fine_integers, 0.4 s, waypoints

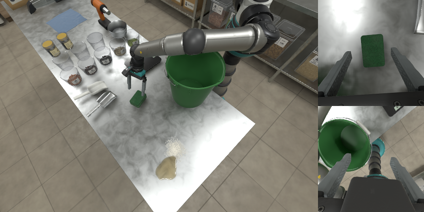R 332 66 1402, 0 0 -100, 0 -100 0, 80. L 559 257 992, 16 31 -94, 89 -46 0, 80. Camera 372 720 1722, 7 -45 -89, -100 -5 -5
33221,6583,140175,-31401,-3,-16,8000,55941,25723,99166,-24967,-15210,-4445,8000

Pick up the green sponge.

33251,6572,140164,-31395,-5,-6,8000,55900,25819,93739,-24963,-15211,-4450,8000
